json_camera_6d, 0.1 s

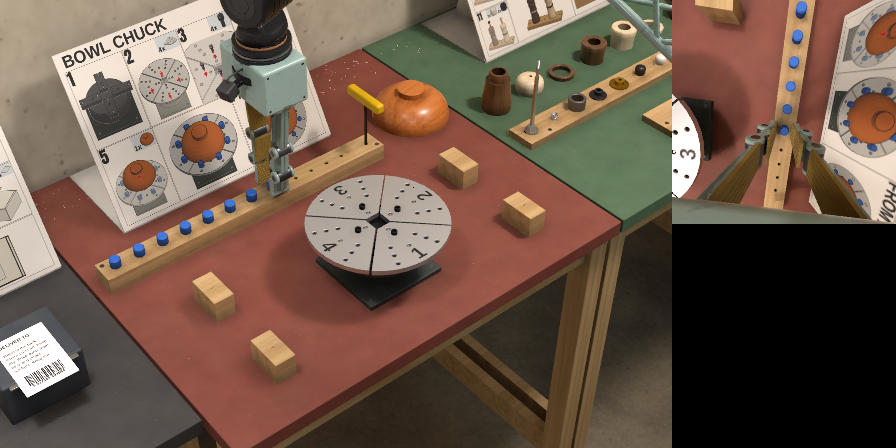R -105 -80 1826, 2 75 66, -61 -51 61, 29. Camera 1192, -3 -76 -65
{"arm": {"position": [-0.105, -0.080, 1.826], "rotation": [-0.795, 0.411, -0.446, -0.606, -0.513, 0.607], "gripper": 0.029}}

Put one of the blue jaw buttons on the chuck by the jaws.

{"arm": {"position": [-0.105, -0.080, 1.826], "rotation": [-0.795, 0.411, -0.447, -0.607, -0.515, 0.606], "gripper": 0.011}}
